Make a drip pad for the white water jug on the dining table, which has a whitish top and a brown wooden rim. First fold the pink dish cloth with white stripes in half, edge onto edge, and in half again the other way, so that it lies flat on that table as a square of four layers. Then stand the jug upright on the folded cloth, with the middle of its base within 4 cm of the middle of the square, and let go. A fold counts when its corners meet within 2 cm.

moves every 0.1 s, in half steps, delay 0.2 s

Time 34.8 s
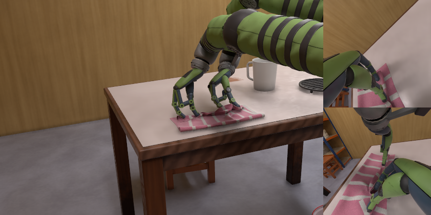C520 R555611547525572435405503468031t516507646i515571644m506535577e571513522 L519611534509597480595497531030t516491646i515425644m506468577e550534459

Lt499501500m501500503
Rm500499502
hold
R500498500
L500498500
R498498501
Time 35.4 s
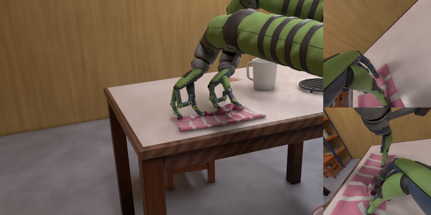C520 R555611547525572435405503468036t515505646i515576644m506535579e571513522 L519611534509597480595497531035t516495646i515423644m507467580e550534459

R500498503 L500498503
R498496507 L498496507504500502500
R497496512 L496496511507500502500
R492496522503502500500 L495494517514500504500
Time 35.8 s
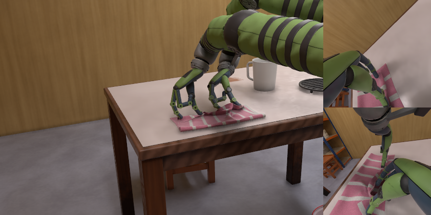C520 R555611548525572435405503468036t515505646i515576644m506535579e572514522 L519611535509597480595497531035t516495646i515423644m507467580e551534460

R490494529504502502500 L492494522518498506500
R487492536 L490492529525498509500
R487488538504500502500 L488490533527498509500
R485484540508500504500e504512515 L489484534527500509500
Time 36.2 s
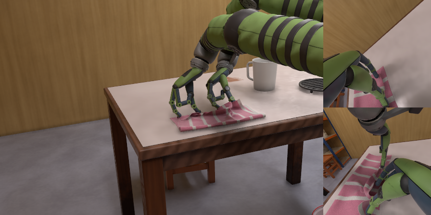C520 R553611552524573436405503469036t515505646i515576644m506535579e573515525 L517611539507599488595498531035t516495646i515423644m507467580e550533459

R487480538512500503500e503502508 L488480533525500509500
R489474534514500504500e504494502 L489476531521500507500
R491472530514500504500 L490474529519498505500
R493472526514500504500 L493474523517498505500
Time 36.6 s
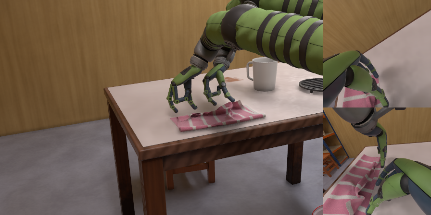C520 R550609560523576439405504469036t515505646i515576644m506535579e574515527 L515608546501600504595498531035t516495646i515423644m507467580e549530458

R492476519512500506500 L494476518514500504500
R496484511508500504500 L497484510508500504500
L500492503504500502500
hold
